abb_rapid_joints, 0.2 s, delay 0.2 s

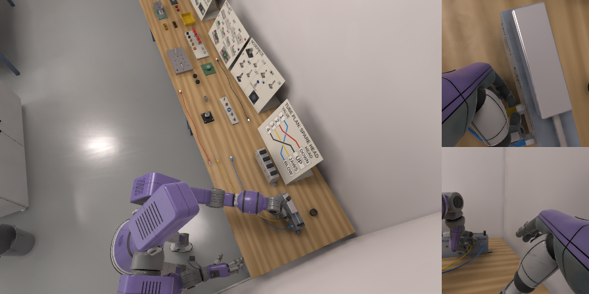R joints -11 12 -19 139 -5 -29 40, 369 -42 133, 55 55 -63, 81 -19 55, 96, tips 15 -12 123, 21 106 124, 4 106 125, -13 107 122. L joints 62 8 -14 55 17 -78 138, 677 172 43, 66 -50 -57, 27 -55 79, 1, tips 18 -35 106, 19 -57 108, 7 -45 63, -10 -43 56. Torso joints 498. Base. Camera 295 -142 1514, 0 45 -89, 100 4 2
T_ROB_R: MoveAbsJ [-11.1,12.2,-18.6,138.7,-4.8,-28.6,40.4], vmax, fine, tool0;
T_ROB_R: g_MoveTo 96.0;
T_ROB_R: Set_thumb [15.0,-12.1,123.0];
T_ROB_R: Set_index [21.1,105.7,124.2];
T_ROB_R: Set_middle [4.0,106.4,125.3];
T_ROB_R: Set_ring [-12.5,106.8,121.6];
T_ROB_L: MoveAbsJ [62.4,7.8,-13.7,55.4,16.8,-77.7,138.2], vmax, fine, tool0;
T_ROB_L: g_MoveTo 1.1;
T_ROB_L: Set_thumb [17.5,-34.7,105.9];
T_ROB_L: Set_index [18.6,-56.8,108.4];
T_ROB_L: Set_middle [6.6,-45.0,62.7];
T_ROB_L: Set_ring [-9.9,-42.9,55.6];
Set_torso [497.7];
Set_base [0.0,0.0,0.0];

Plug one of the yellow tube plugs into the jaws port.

T_ROB_R: MoveAbsJ [-11.2,12.2,-18.6,138.6,-4.8,-28.5,40.4], vmax, fine, tool0;
T_ROB_R: Set_thumb [14.9,-12.0,123.1];
T_ROB_R: Set_index [21.1,105.6,124.3];
T_ROB_R: Set_middle [3.9,106.3,125.3];
T_ROB_R: Set_ring [-12.6,106.7,121.6];
T_ROB_L: MoveAbsJ [61.4,8.0,-13.7,57.0,16.7,-78.1,138.4], vmax, fine, tool0;
T_ROB_L: g_MoveTo 0.0;
T_ROB_L: Set_thumb [19.2,-40.5,103.1];
T_ROB_L: Set_index [19.8,-48.5,103.3];
T_ROB_L: Set_middle [6.6,-45.0,62.6];
T_ROB_L: Set_ring [-9.9,-42.6,55.8];
Set_base [0.1,0.1,0.0];
